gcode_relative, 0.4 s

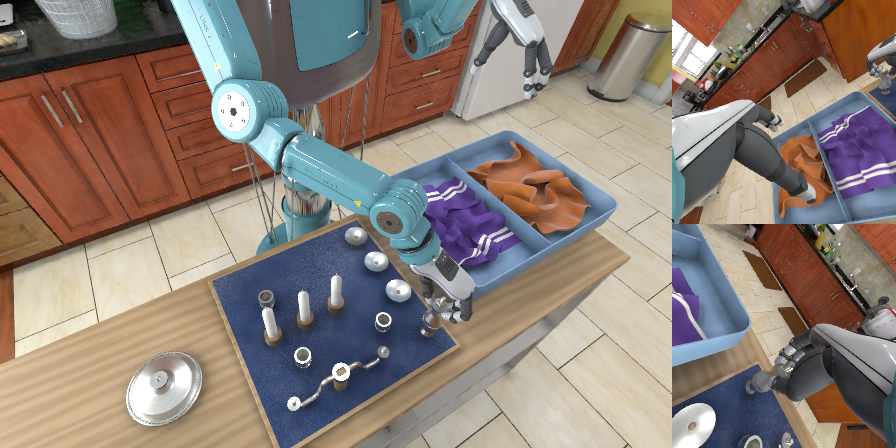R 602 -195 127, 0 0 -100, 98 20 0, 18, tips 16 32 123, 23 65 125, 4 66 124. L 448 126 372, 0 0 -100, -100 0 0, 96, tips 15 12 123, 21 -106 124, 4 -106 125. Base. Camera 702 -559 713, -46 46 -75, 69 72 2

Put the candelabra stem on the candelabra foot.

T1 G91 G1 X-13.3 Y-23.5 Z51.0 A0.0 B0.0 C-1.7 S3.5
